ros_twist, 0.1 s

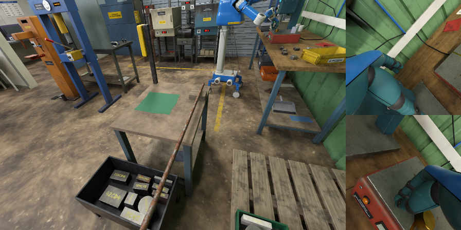R 515 -9 993, 1 0 -100, 91 42 0, 0, tips 15 42 124, 21 50 125, 4 50 125. L 590 164 1275, 0 0 -100, -100 0 0, 96, tips 15 12 123, 21 -106 124, 4 -106 125. Base. Camera 368 -2579 1364, -41 68 -61, 89 46 -8

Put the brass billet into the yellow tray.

right_twist: {linear: {x: 0.000, y: -0.003, z: 0.013}, angular: {x: 0.00, y: 0.00, z: 0.00}}
right_gripper: {position: 0.000}
right_thumb: {thumb_x: -0.002, thumb_y: -0.026, thumb_z: 0.004}
right_index: {index_x: 0.000, index_y: 0.035, index_z: 0.013}
right_middle: {middle_x: -0.001, middle_y: 0.038, middle_z: 0.010}
left_twist: {linear: {x: 0.000, y: 0.000, z: 0.000}, angular: {x: 0.00, y: 0.00, z: 0.00}}
left_gripper: {position: 0.096}
left_thumb: {thumb_x: 0.000, thumb_y: 0.000, thumb_z: 0.000}
left_index: {index_x: 0.000, index_y: 0.000, index_z: 0.000}
left_middle: {middle_x: 0.000, middle_y: 0.000, middle_z: 0.000}
cmd_vel: {linear: {x: 0.000, y: 0.000}, angular: {z: 0.00}}
